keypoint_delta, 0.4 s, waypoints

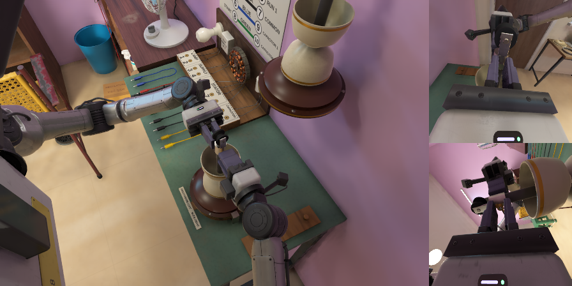R 20 594 360, -42 7 90, -4 99 -9, 16. L -8 593 416, 43 1 -90, -90 4 -43, 12. Base. Camera 866, -1 83 56, 100 2 0

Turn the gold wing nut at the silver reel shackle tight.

R501499500520518508478484491 L500501500515510508484484493 B500500500
